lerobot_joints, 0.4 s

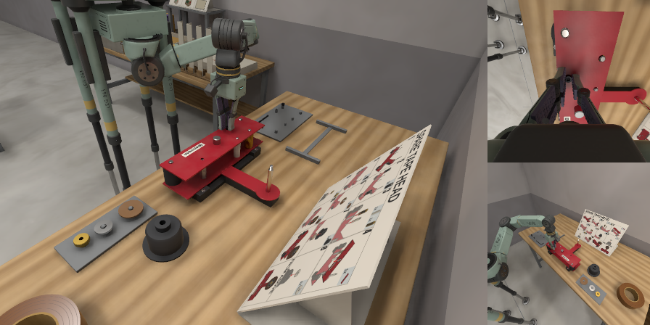R joints -65 105 70 115 68 101 24, 634 32 110, 1 1 -100, 98 19 1, 11. Torso joints 571. Base. Camera 1178 -444 522, -56 56 -61, 68 73 5
{"j1.pos": -64.8, "j2.pos": 105.4, "j3.pos": 70.3, "j4.pos": 114.7, "j5.pos": 68.2, "j6.pos": 101.0, "j7.pos": 24.3, "grip.pos": 9, "t1.pos": 570.5, "forward.pos": 0.0, "left.pos": 0.0, "turn_left.pos": 0.0}

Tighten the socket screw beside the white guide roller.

{"j1.pos": -64.9, "j2.pos": 105.4, "j3.pos": 70.2, "j4.pos": 114.8, "j5.pos": 68.1, "j6.pos": 101.0, "j7.pos": 24.3, "grip.pos": 0, "t1.pos": 570.5, "forward.pos": 0.0, "left.pos": 0.0, "turn_left.pos": 0.0}
